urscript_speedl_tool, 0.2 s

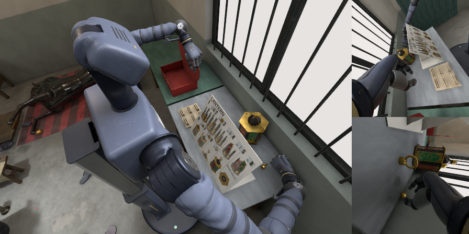R 435 896 325, 66 62 43, -55 0 84, 15, tips 15 25 124, 15 68 125, 6 44 75, -10 40 66, -22 39 60. L 15 605 789, 4 100 -6, -52 7 85, 7, tips 16 -31 125, 16 -62 126, 7 -44 74, -10 -40 66, -21 -39 60. Base. Camera 1733, -11 79 60, 99 14 0

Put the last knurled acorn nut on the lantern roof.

speedl(in_tool([0.000, 0.001, 0.013, 0.00, 0.00, 0.00]), a=5) # right
rq_move(214) # right
set_thumb([0.000, 0.000, 0.000]) # right
set_index([0.000, 0.000, 0.000]) # right
set_middle([0.000, 0.000, 0.000]) # right
set_ring([0.000, 0.000, 0.000]) # right
set_little([0.000, 0.000, 0.000]) # right
speedl(in_tool([0.000, 0.000, 0.000, 0.00, 0.00, 0.00]), a=5) # left
rq_move(238) # left
set_thumb([0.000, 0.000, 0.000]) # left
set_index([0.000, 0.000, 0.000]) # left
set_middle([0.000, 0.000, 0.000]) # left
set_ring([0.000, 0.000, 0.000]) # left
set_little([0.000, 0.000, 0.000]) # left
set_base([0.000, 0.000, 0.00])
